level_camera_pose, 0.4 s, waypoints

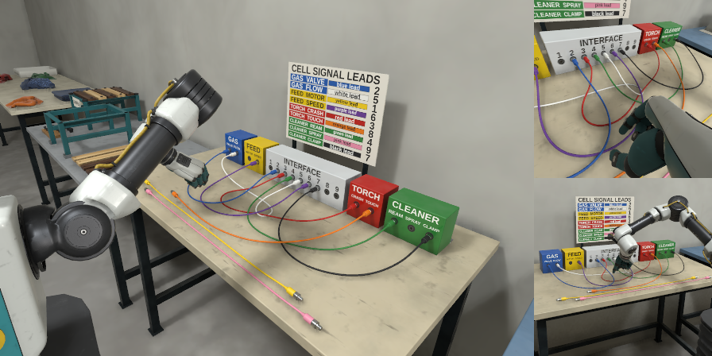R -221 486 1023, 4 88 47, 99 4 -16, 13, tips 15 27 124, 15 67 125, 6 43 74, -10 40 66, -21 39 60. Base. Camera 587, 0 42 91, 100 -1 0
R445621506504588547599504484013t500500500i500500500m500500500r500500500l500500500 B500500500

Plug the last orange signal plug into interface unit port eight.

R433624514479587544593504537013
